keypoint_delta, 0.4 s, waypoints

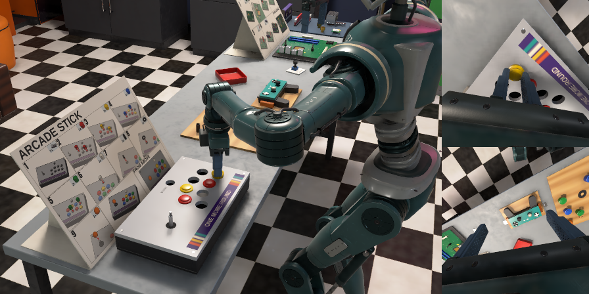R 309 482 1547, 0 100 0, -59 0 -81, 110. L -1 700 1025, 0 100 0, 11 0 -99, 23. Base. Camera 1629, 1 53 85, 100 -1 0

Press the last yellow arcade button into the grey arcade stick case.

R500500500 L500507501498500522503500477 B500500500
